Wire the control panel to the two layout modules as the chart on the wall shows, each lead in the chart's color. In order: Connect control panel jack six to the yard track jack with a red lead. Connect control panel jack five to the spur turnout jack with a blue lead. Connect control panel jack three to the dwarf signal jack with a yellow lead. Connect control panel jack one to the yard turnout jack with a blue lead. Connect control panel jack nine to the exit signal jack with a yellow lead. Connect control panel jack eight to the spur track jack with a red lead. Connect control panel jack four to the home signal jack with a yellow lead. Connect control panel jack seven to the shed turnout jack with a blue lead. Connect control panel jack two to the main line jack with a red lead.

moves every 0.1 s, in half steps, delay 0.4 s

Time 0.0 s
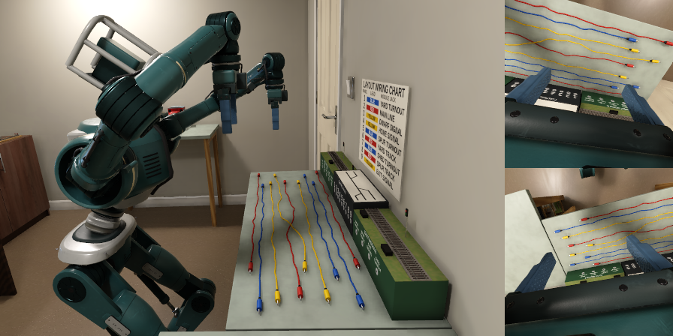C518 R484538449500600500504500600110e448517393 L516557552500600500504500600110e467535598

hold
B504502500
B513508500
B526516499
B538523499
B547527499
B550529499
B550529499
B545527499
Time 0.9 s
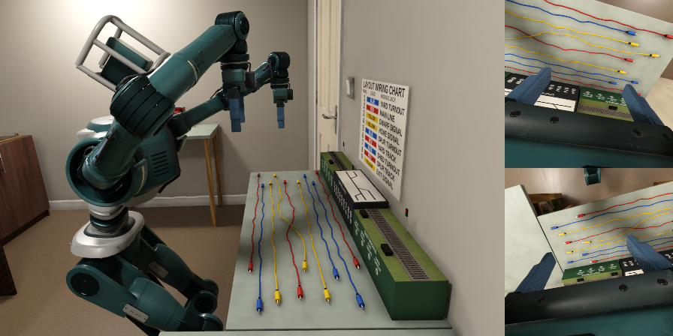C518 R494538454500600500504500600110e458517398 L526557557500600500504500600110e477535603

B537522499
B526516499
B513508500
hold
hold
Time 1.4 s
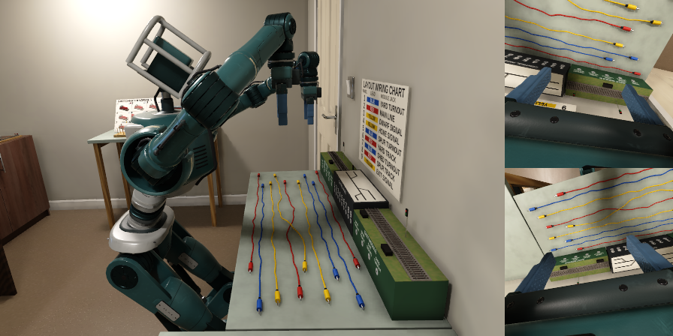C518 R520538468500600500505500600110e483517412 L552557570500600500504500600110e503535617

hold
hold
hold
hold
R503506497500502500500 L501504504500498500500
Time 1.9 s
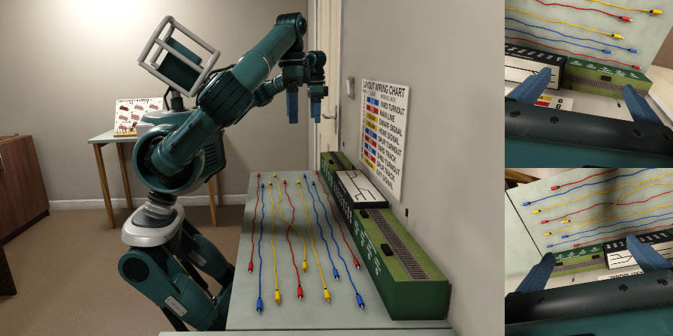C518 R522538469500600500505500600110e486517414 L555557572500600500504500600110e506535618

R507512492500506500495e490498492 L502508513500494500495e490496511
R513522488501510498500e483496488 L502514524498490499500e482492521
R516532485501514498492e480496484 L500516534499486497490e475492529
R523544477503520499500e476498483 L501524545499480497500e468494535
R527552472503526497492e478508477 L504532555496474499491e465502538
R529558466503532497500e486522474 L503538563496468499500
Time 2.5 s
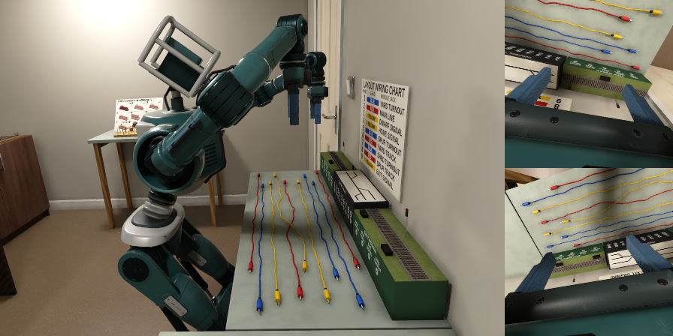C518 R524540468500600500507500600105e484517412 L556558574500600500501500600105e504534621

R533562463503534497491e491528473 L503544567497466497491
R533564463503534497500 L506548566497464497500
R533564467504536495490 L507548562497464497491
R532564469502536494500 L507544556497466497500
R531562467501536496491 L509542552497464497490
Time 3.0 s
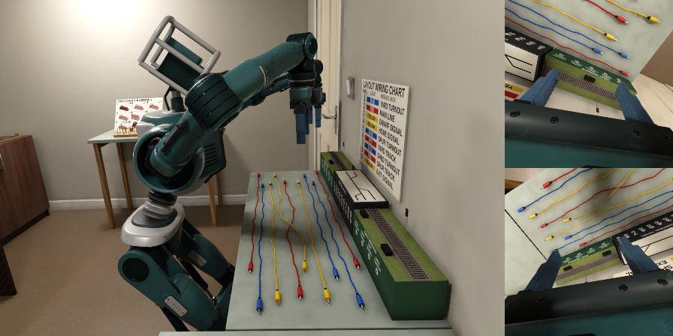C518 R530553461502600502530497595085e480521406 L556566588502600498478503598085e496537631

R531562469503534497500 L509544550497464497500
R529562472503534497491 L509544552497464497490
R527560478504536495500e498518489 L506546547497466497500
R524558481504536495490e499514491 L504544542498466495491
R522558480504534495500 L505542540498464495500
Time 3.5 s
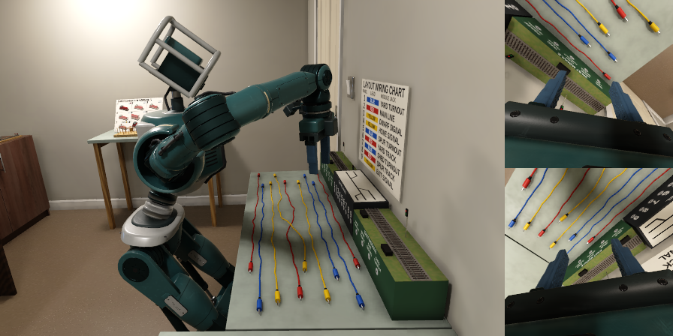C518 R539570452507600503559493580062e480529401 L558579603506600496448507585062e489544639

R523556478503534497491 L505540538495464496491
R522552480503534497500 L507540534497466497500
R521548484501536496491 L508538531497466497491
R520548486502536494500 L508538526497464497500
R519548488504534495495 L508538524497464497495
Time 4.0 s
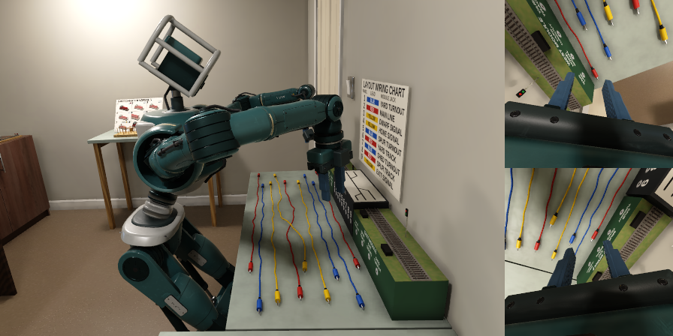C518 R546586446511599504582488557040e480534399 L560590615511599496423512563040e483549643

R517548489504534495500 L508540520497464497500
R514548490503536497500 L507540517495466496500
R513544492503534497500e509506505 L505538515497468497500
R513540492503530497500 L505532510497468497500e497504501
R510530495501524496500 L504528506497474497500
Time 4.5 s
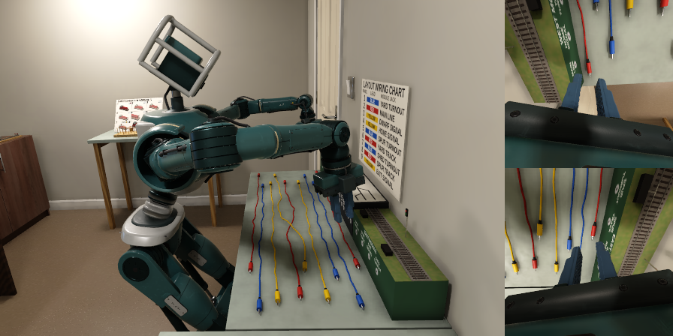C518 R552600442516599502595484527022e482538398 L562601623515599497407515534022e481552645

R507526498501518498500 L505522504499482497500
R506520500501510498500 L505520504500490500500
R504516499 L506516502
R503510499 L502510501
R500504500 L501506498
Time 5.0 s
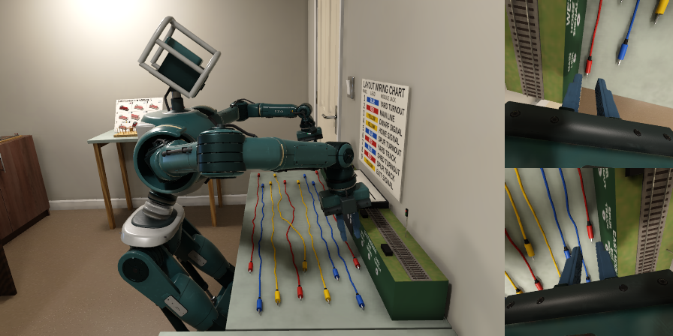C518 R555610440519598500598481499022e484541399 L563610626519598499402519507022e480554645

R500502500
hold
hold
hold
R501508503500502500500 L500506500
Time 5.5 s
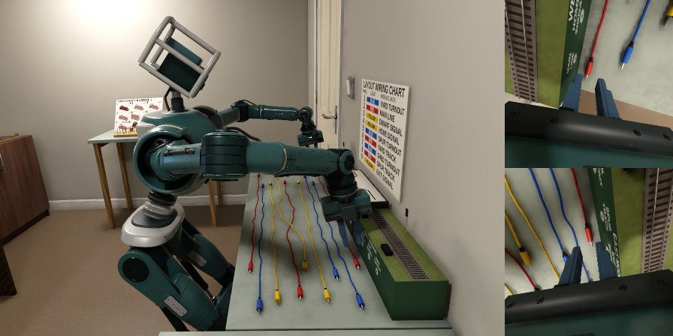C518 R556613440519598499598481496022e485541400 L564613626519598499402519504022e481555645

R503518503 L502516501
R506528502 L503528499
R508534503 L503536497499500497500
R507534505500502500500 L505538498
R506534502 L506536500
R506532500 L508534501
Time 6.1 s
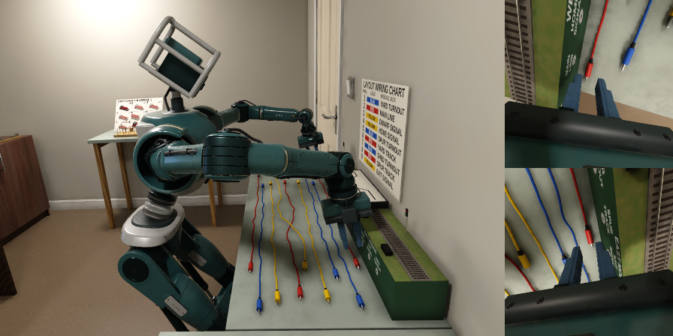C518 R556617441519598499598481496022e486543400 L564616626519598499402519504022e481556645

R506530500 L506532500
R506522500 L504524501
R503514499 L502516501
R500506500
L502502501
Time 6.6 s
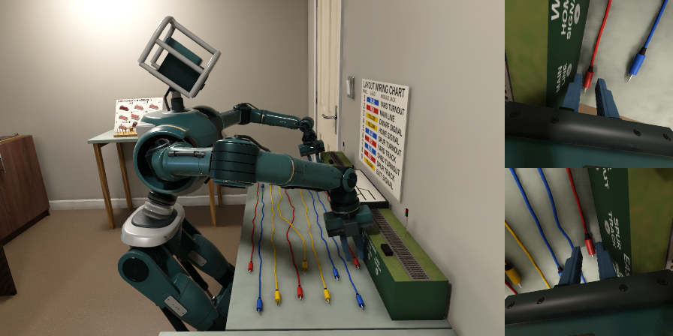C518 R558626441519598499598481495022e489546402 L566626626520598499402520504022e483558644

hold
hold
R500502500500500500494 L501502503500500500494
R500504500500500500478 L501504504500500500478
R500504500
hold
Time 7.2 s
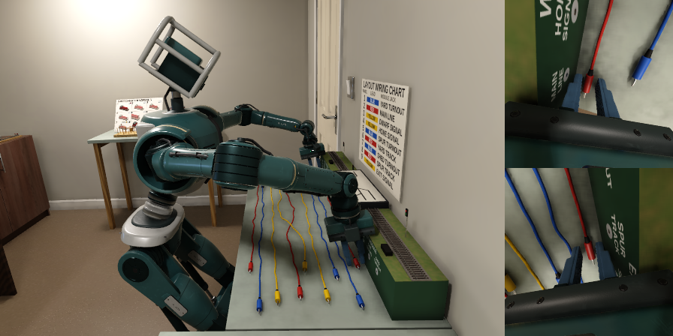C518 R558628441519598499598481495022e490547402 L566628626520598499402520504022e484559644

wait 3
R499498502 L499496497
R497490503 L497490497
R495478507e497484501 L496478494
R495468513 L491470490
R492460521500498500500 L485462484500502500500
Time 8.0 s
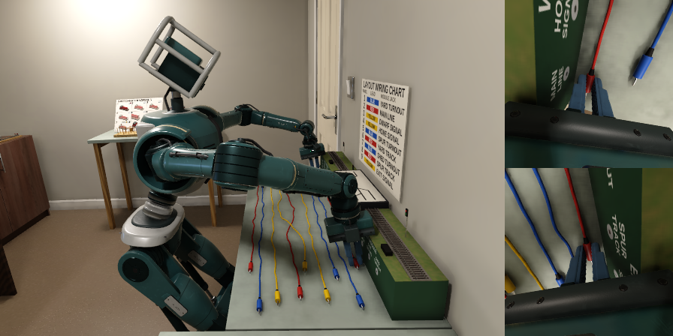C518 R558628441519598499598481495010e490547402 L566628626520598499402520504011e484559644

R486454527499494502500 L482454479502508501500
R481446536499482504500 L476446472501518503500
R476444542499470504500 L471444468503528503500
R470448547497464503500 L466448464503536503500
R467452550497462503500 L464452459502538505500
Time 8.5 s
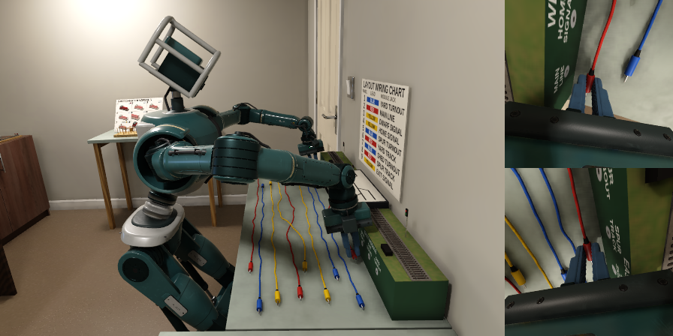C518 R557621445519598499598481496010e489543402 L564621624520598499402520505011e481557645

R469458557496462505500 L464460459502538505500
R471466562496462505500e515474523 L466468458505538504500e496486501
R470474564496462505500e518476526 L467474456505536504500e498486499
R470480564498464506500e520482526 L468478454502536505500e503490499
R477486564499464504500e525486530 L471484456502536505500
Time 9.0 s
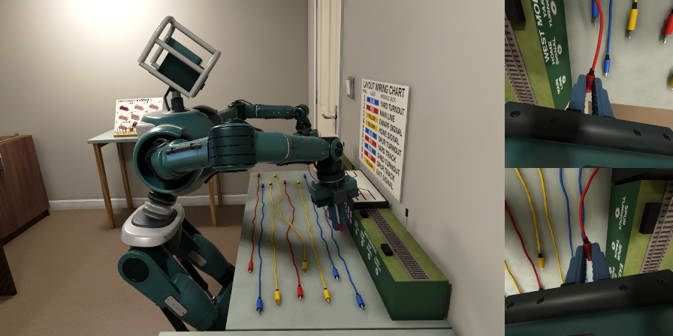C518 R549607457516599502595484525010e489537404 L555607614516599496407517534011e477554647

R482490566497462503500 L478490456503538503500
R485500565496462505500 L480498456503538503500
R486506561498462506500 L482506455503536503500
R493510555499462504500 L490510458503536503500
R498512552497464503500 L495512460503538503500
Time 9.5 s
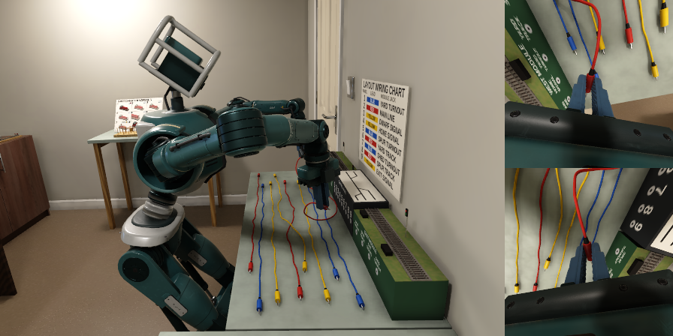C518 R542601474511599503582489557010e495532413 L547601602512599495424512564011e478551646

R503516550497464503500 L502518460502538505500
R508518548497462503500 L507522462504536506500
R513522545499462504500 L512526466505536504500
R517524542499462504500e526514546 L515528471504536501500
R522528538497462503500 L518530475503536503500e532500477
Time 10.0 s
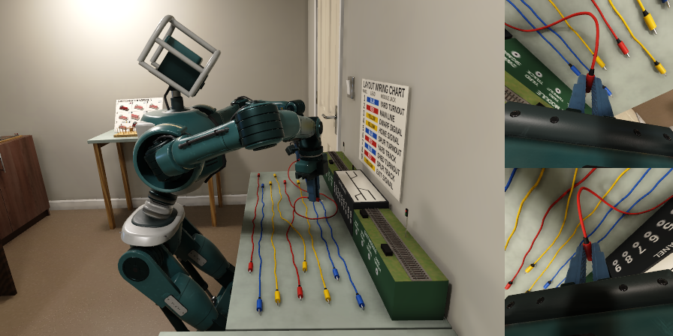C518 R540603490506600503557494582010e504533424 L544603591507600495451508587011e485551643

R526530533497464503500 L522530476503538503500
R528532527497464503500 L530530477503538503500
R532532524497466501500 L533530480503534503500
R534528519497476501500 L533526486502522501500
R533522510500490500500 L529524489
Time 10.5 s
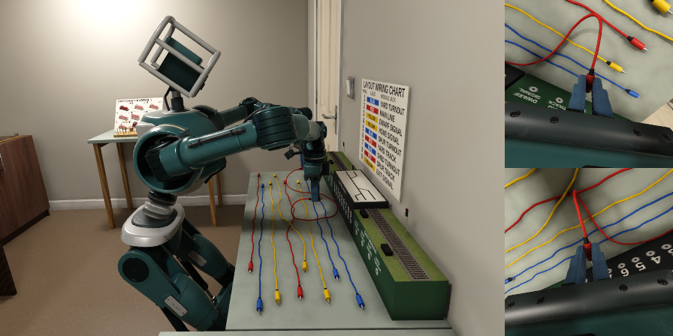C518 R544609501502600501525498597010e511538436 L547610582502600498483503598011e494551636

R530520506 L527520491501502498500
R526520505 L525516494
R522516504 L522510497
R517510500 L517508500
R511504500 L511506498
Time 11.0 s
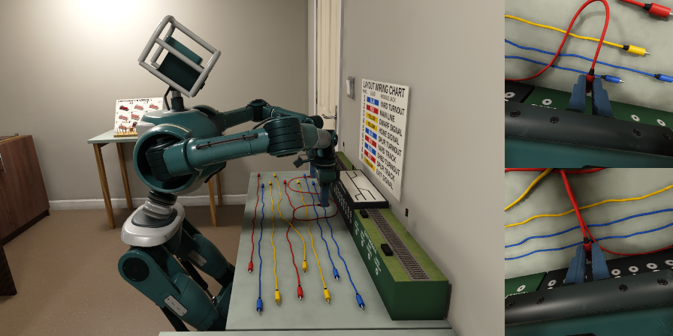C518 R553617506500600500504500600010e515545444 L556618578500600499503501600011e502554629

R506502500 L506504500
hold
R502500501
hold
hold
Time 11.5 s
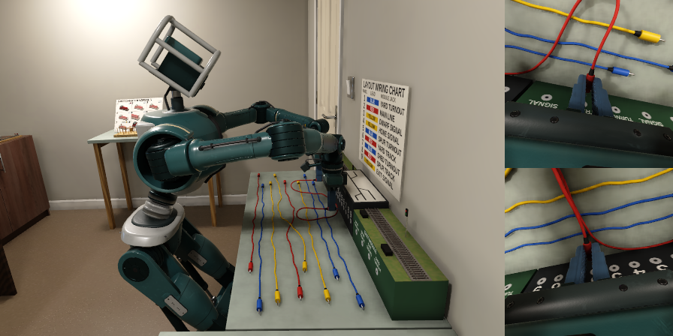C518 R557620506500600500504500600010e516547446 L560620577500600500504500600011e504555627

L505496498
R504498499 L508492496
R506498500 L508494496
R508500501 L506498496
R506500500 L505502498
R506500500 L506502500
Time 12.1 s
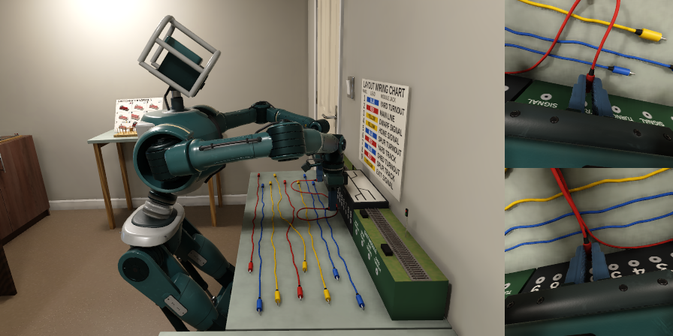C518 R558620507500600500504500600010e516547447 L561620577500600499504501600011e505555626

R506498500 L506502502
R504498499 L506500500
R503500499
hold
hold
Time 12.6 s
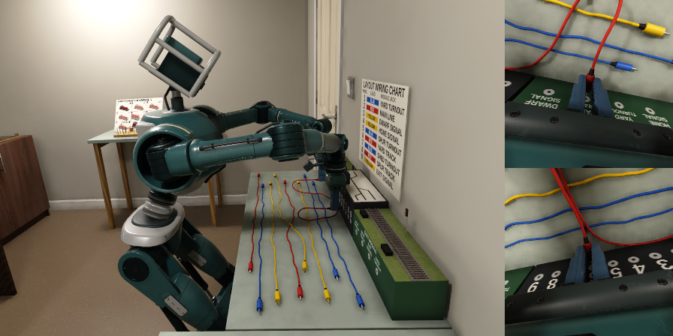C518 R560619507500600500504500600010e516547448 L563619577500600500504500600011e506555625

L502500501
R504502499 L504500501
R507502498 L506500502
R511502500 L508500501
R511504498 L508500501
R511504500 L510500502
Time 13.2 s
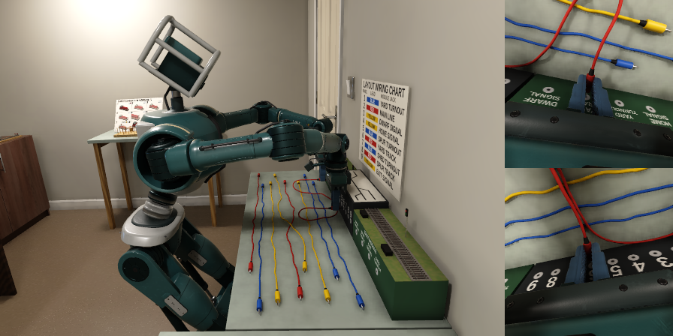C518 R560619506500600500504500600010e516548448 L564619577500600499504501600011e506555625

hold
hold
hold
R507506498 L506500502
R511506500 L510500502
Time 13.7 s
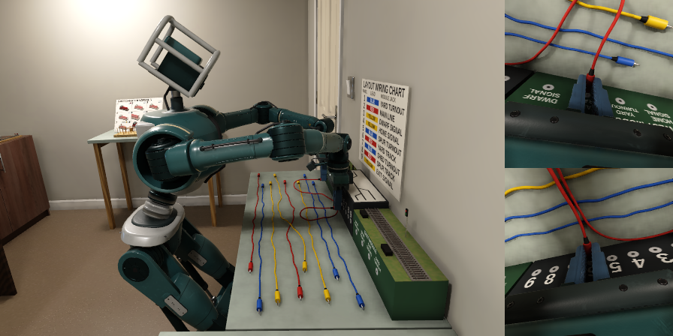C518 R562619506500600500504500600010e517548449 L565619577500600499504501600011e507555624

R513506498 L512502502
R513506498 L513502500
R515506499 L515502501
R516506497 L515502501
R513506498
hold
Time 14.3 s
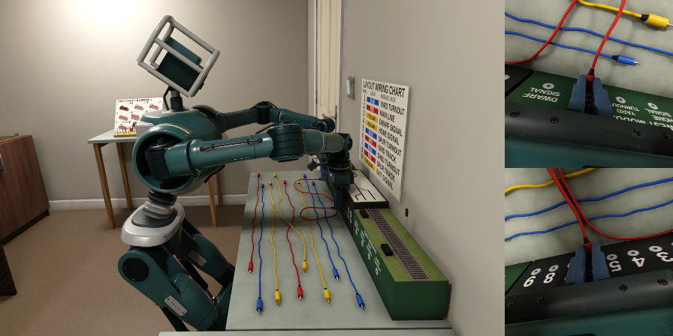C518 R562619506499600500504500600010e517549449 L565619577499600499504501600011e507555623

hold
R511506500 L512500502
R513508498 L515500501
hold
hold
R507504498 L506500502
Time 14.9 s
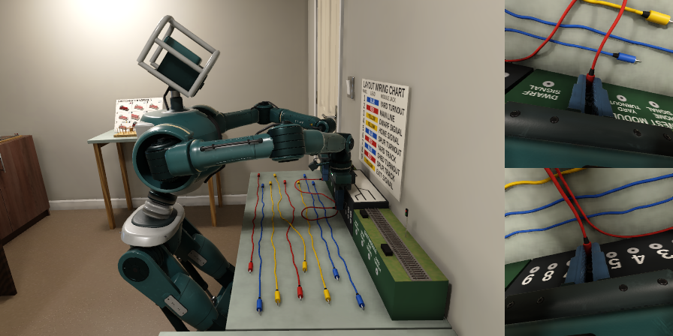C518 R563619506499600500504500600010e517549450 L566619577499600499504501600011e508555623

R504502499 L502498501
R501502498 L497498501
R498502499 L496498501
hold
L496498501
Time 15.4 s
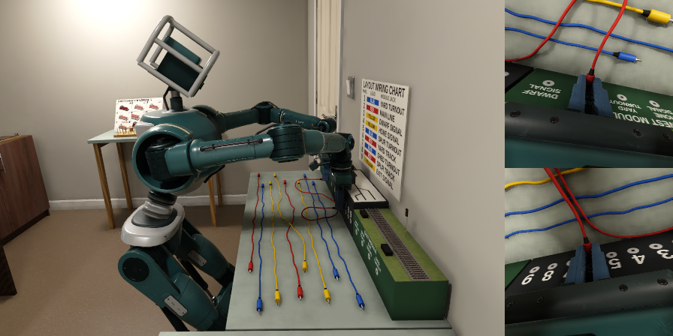C518 R563619506499600500504500600011e517549450 L566619577499600499504501600011e508555623

hold
hold
R498500499500500500515 L496498501499500502514
R498500499500500500509 L496498501499500502509
hold
hold
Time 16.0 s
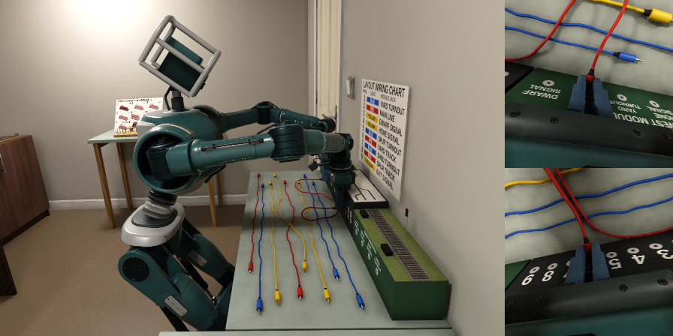C518 R563619506500600500504500600011e517548449 L566619577501600499504501600011e507555623

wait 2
R500496500 L499498502
R500494500 L502496501
R500488500 L502490501
R499484497 L500484500
R498478499 L499478502
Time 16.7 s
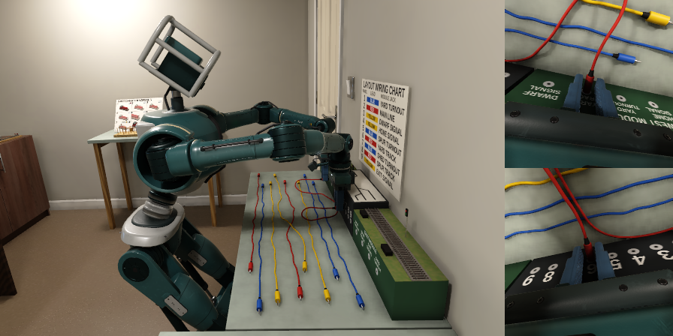C518 R563619506500600500504500600020e517548449 L566619577500600499504501600020e507555624

R496474499 L497474501
R494470498 L496470501
R494468494 L494466500500498500500e497480501
R490464488500510500500 L491464501500490500500
R489460479501522498500 L486462503499480497500
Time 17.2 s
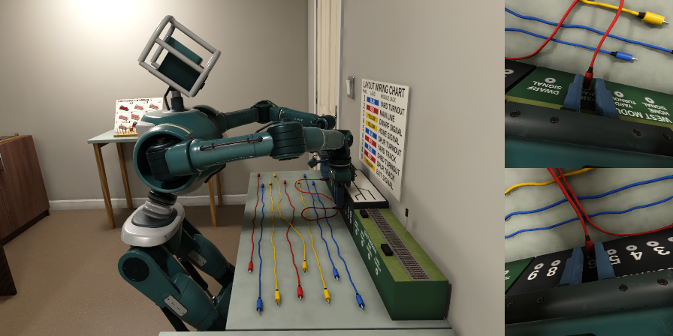C518 R563615506500600500504500600020e516546448 L566615577500600499504501600020e507553624

R486462469503528499500 L483464505497472497500
R486466463503532497500e480470456 L484468503497468497500
R487470453503534497500e477470453 L486472503496466499500
R487474447503534497504 L487474508496466499500
R486480438503534497500 L486478510497468497500
